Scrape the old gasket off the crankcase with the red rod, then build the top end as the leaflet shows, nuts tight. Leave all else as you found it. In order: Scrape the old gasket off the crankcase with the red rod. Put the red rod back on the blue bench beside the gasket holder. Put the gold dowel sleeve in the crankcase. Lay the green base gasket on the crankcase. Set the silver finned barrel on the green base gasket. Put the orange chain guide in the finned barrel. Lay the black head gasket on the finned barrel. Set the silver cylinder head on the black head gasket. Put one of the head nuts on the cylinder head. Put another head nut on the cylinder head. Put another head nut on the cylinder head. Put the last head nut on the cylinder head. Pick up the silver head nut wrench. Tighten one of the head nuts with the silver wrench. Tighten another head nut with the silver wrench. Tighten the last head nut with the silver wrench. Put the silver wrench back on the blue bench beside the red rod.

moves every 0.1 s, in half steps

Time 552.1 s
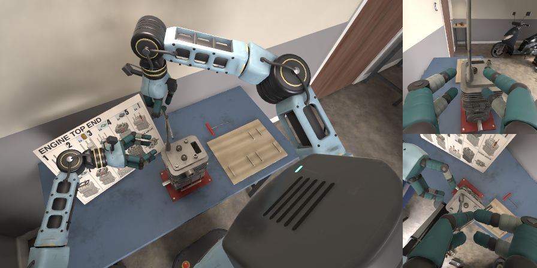C557 R479622353499600499533501595000t502500632i519512606m481513606r481487605e554582345 L465655338589525539540501408040t518528631i519472631m481472631r481528631e425647239

R591502445500482500500t500502499
R559502418501482498500t499500500
R525500403501480498500
R482500404499480498500t499499501
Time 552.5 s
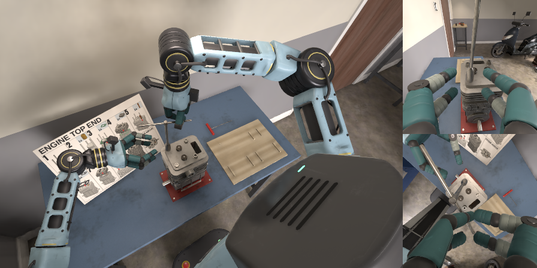C557 R490622344499600500524500597000t502502631i519512606m481513606r481487605e566581349 L466655338589525539540501408040t518528631i519472631m481472631r481528631e425647239

R447502416499480498500t500501500
R420502444498480499500t499500500e415496463
R407502476498480499500t500499501
R407502517499482502500
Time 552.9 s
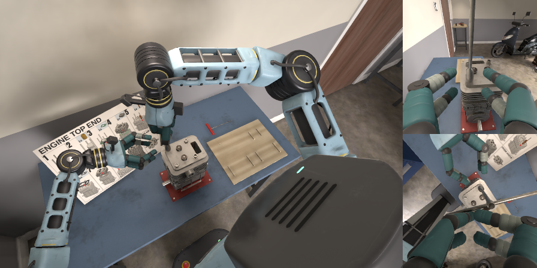C557 R479623332500600499511500599000t501502632i519512606m481513606r481487605e554580343 L466655338589525539540501408040t518528631i519472631m481472631r481528631e425647239

R418502551499482502500t500498501
R449500584499480502500
R484500601501480502500t500498500
R527500602501480502500t500499500
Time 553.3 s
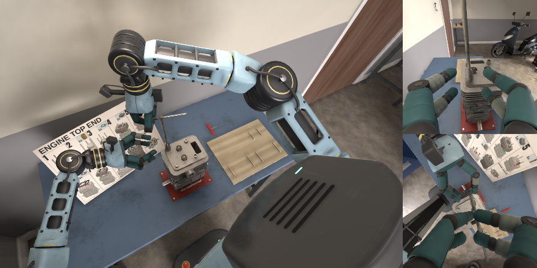C557 R468623342501600498500502600000t501499633i519512606m481513606r481487605e543584338 L465655338589525539540501408040t518528631i519472631m481472631r481528631e425647239

R559500590501482502500t500500499
R557500560502488501500t500501499
R538500530t500502499
hold
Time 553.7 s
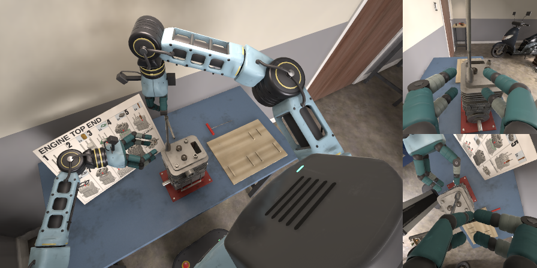C557 R476623354500600499492501600000t501499632i519512606m481513606r481487605e550585343 L466655338589525539540501408040t518528631i519472631m481472631r481528631e425647239

Rt499502500
hold
hold
Rt501500500
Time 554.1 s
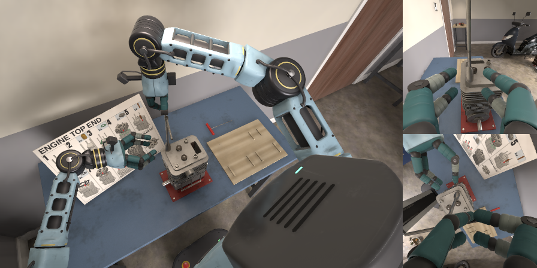C557 R476623354500600499491501600000t501501632i519512606m481513606r481487605e550585343 L465655338589525539540501408040t518528631i519472631m481472631r481528631e425647239

R511498499499498502500t500499500
R541500494499494502500
R574500486500488500500
R593502462500484500500
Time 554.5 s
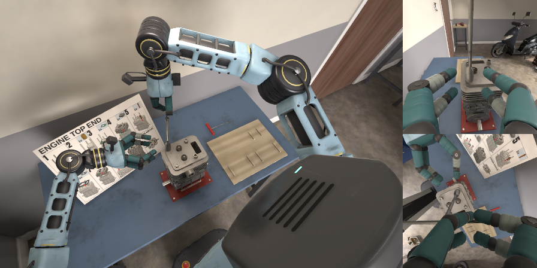C557 R480623354500600499489501599000t501500632i519512606m481513606r481487605e556584346 L465655338589525539540501408040t518528631i519472631m481472631r481528631e425647239

R590500432500480500500e586490527
R559498408500480500500
R521496394499480498500
R477498399499480498500
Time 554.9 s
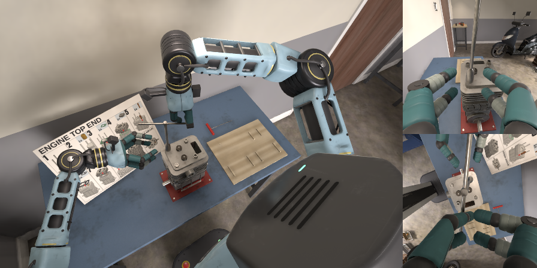C557 R491623342499600500478499598000t501500632i519512606m481513606r481487605e566582349 L466655338589525539540501408040t518528631i519472631m481472631r481528631e425647239

R440498414497480497500
R412500450498480499500
R400502486498480499500
R406502529499480502500
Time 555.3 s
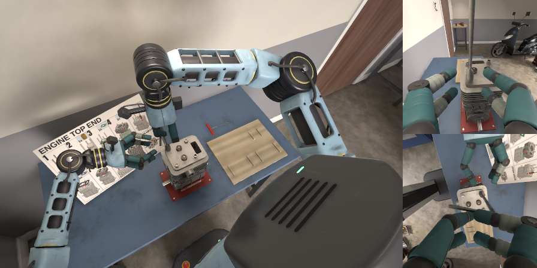C557 R479623332501600499467501594000t501500632i519512606m481513606r481487605e553582344 L465655338589525539540501408040t518528631i519472631m481472631r481528631e425647239

R421502564499482502500
R455500592501482502500
R494500604501480502500t500501499
R537500596501480502500
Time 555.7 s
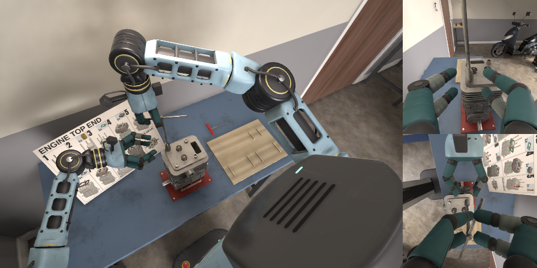C557 R469623344501600498457502590000t501500633i519512606m481513606r481487605e543585339 L465655338589525539540501408040t518528631i519472631m481472631r481528631e425647239

R572498579501480502500
R597498542502482501500e590496550
R606500505502480501500e603494548
R599500462500480500500
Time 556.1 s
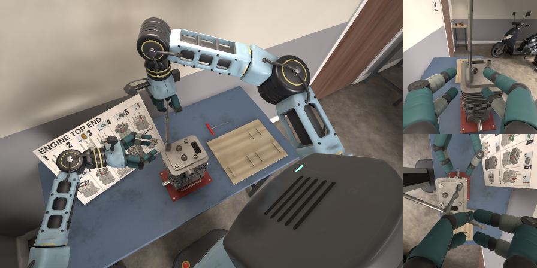C557 R482623353500600499447500585000t501501632i519512606m481513606r481487605e556585347 L466655338589525539540501408040t518528631i519472631m481472631r481528631e425647239

R581500428500480500500t500501500
R545500406499482498500
R508502397499482498500
R465502406499482498500t500499501
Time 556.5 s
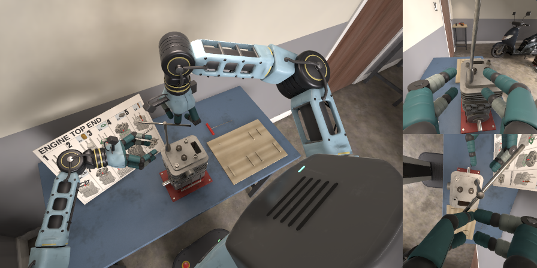C557 R491623341500600500438500578000t501502631i519512606m481513606r481487605e565584350 L466655338589525539540501408040t518528631i519472631m481472631r481528631e425647239

R429500424499480498500t500498501
R405500459498480499500t500498501
R398502496498480499500
R409504538499480502500t500499500
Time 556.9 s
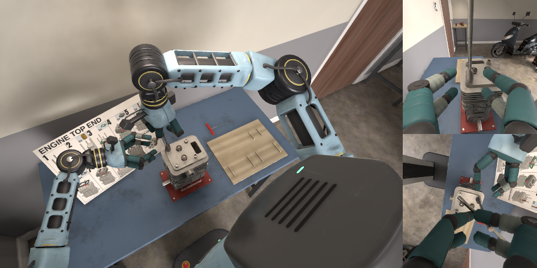C557 R477623332501600499429502571000t501500633i519512606m481513606r481487605e551584344 L465655338589525539540501408040t518528631i519472631m481472631r481528631e425647239

R433504574501480502500
R471500596501480502500
R510498606501480502500
R551496596501482502500
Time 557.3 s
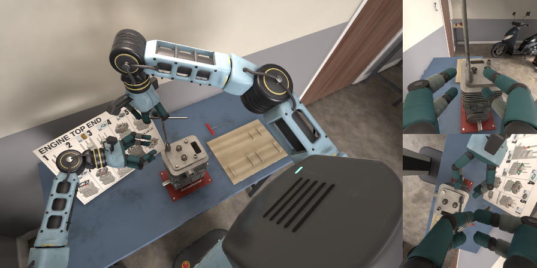C557 R469624345501600499422502562000t501499633i519512606m481513606r481487605e543587340 L465655338589525539540501408040t518528631i519472631m481472631r481528631e425647239

R584498576501482502500t500501500e577498547
R606500536501482502500
R613502496502480501500
R599502453500480500500t500501500
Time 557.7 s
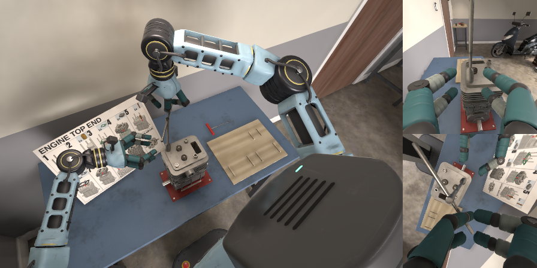C557 R484624354500600500415500553000t501500632i519512606m481513606r481487605e558586348 L466655338589525539540501408040t518528631i519472631m481472631r481528631e425647239

R574500422501480498500
R533500403499480498500
R494500395499480498500t500499500
R450502406499482498500
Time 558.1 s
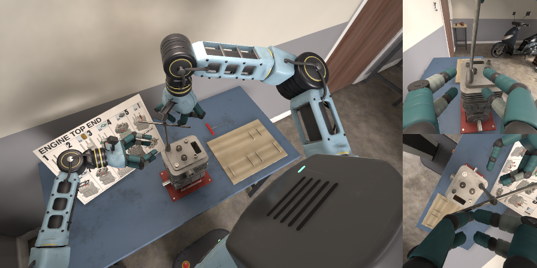C557 R492624341500600500410500543000t501501632i519512606m481513606r481487605e565586351 L466655338589525539540501408040t518528631i519472631m481472631r481528631e425647239

R425502425499482498500
R435502450
R465498474
R499486498
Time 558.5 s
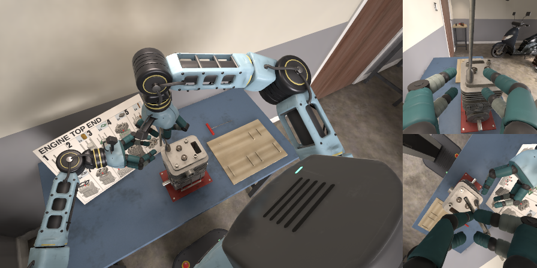C557 R481625331502600500407502536000t501500632i519512606m481513606r481487605e554585346 L465655338589525539540501408040t518528631i519472631m481472631r481528631e425647239

R518472517
R515462539e513484497
R502458554
R491462558
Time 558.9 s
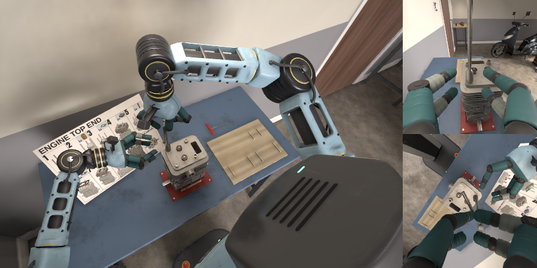C557 R483619336501600499407501536000t501500632i519512606m481513606r481487605e555583346 L466655338589525539540501408040t518528631i519472631m481472631r481528631e425647239

R486470552
R493482535
hold
R503496505
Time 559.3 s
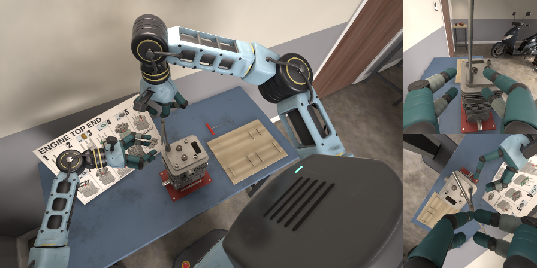C557 R480616343501600499407501536000t501500632i519512606m481513606r481487605e553582344 L465655338589525539540501408040t518528631i519472631m481472631r481528631e425647239

hold
hold
hold
hold
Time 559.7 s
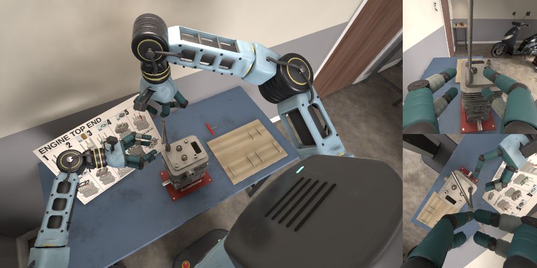C557 R480616343501600500407501536000t501500632i519512606m481513606r481487605e553582344 L466655338589525539540501408040t518528631i519472631m481472631r481528631e425647239

hold
R502498499
hold
hold
R502500499
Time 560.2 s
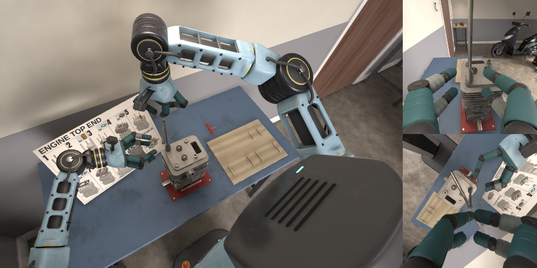C557 R480615343501600500407501536000t501500632i519512606m481513606r481487605e553582344 L465655338589525539540501408040t518528631i519472631m481472631r481528631e425647239

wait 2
Rt501497501i500502503m500502503r500499503
Rt505481505i500512515m500512515r500488515
Rt510459505i500532525m500532525r500469525
Rt514445500i500544523m500544523r500456523
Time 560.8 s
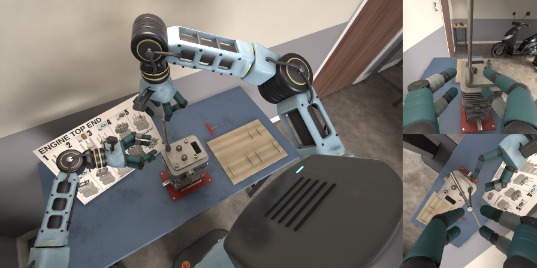C557 R480616343501600500407501536038t508475638i519529624m481529624r481471624e553582344 L466655338589525539540501408040t518528631i519472631m481472631r481528631e425647239

Rt511452495i500540514m500540514r500460514
Rt506469493i500530503m500529503r500470503
Rt505486495
Rr500493499
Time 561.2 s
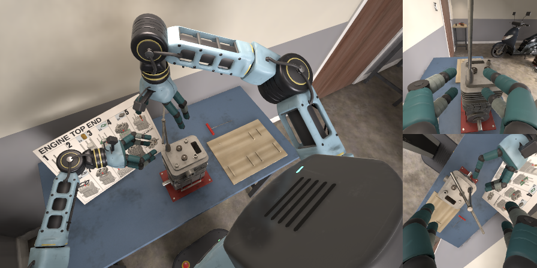C557 R480616343501600500407501536112t517435632i519565631m481564632r481435631e553582344 L466655338589525539540501408040t518528631i519472631m481472631r481528631e425647239

Rt502498499
R502506499499496502500t501505500i500495500m500496500r500505500
R503520497499490502500t500505500i500495500r500505500
R503534495499486502500t500512500i500488500m500489500r500512500
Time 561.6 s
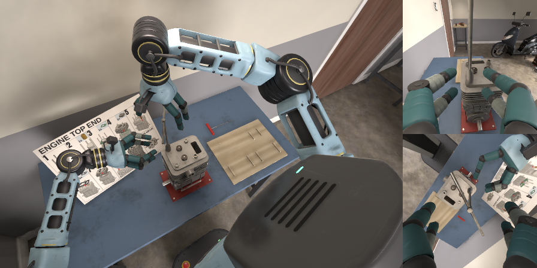C557 R480617343501600500406501533107t519439631i519562631m481561632r481438631e553583344 L465655338589525539540501408040t518528631i519472631m481472631r481528631e425647239

R503542497500486500500t500511500i500489500m500489500r500511500
R503546497500488500500t500511500i500489500m500490500r500511500
R502546499t500504501i500493501m500494501r500507501
R503538497t500521500i500468499m500469499r500532499
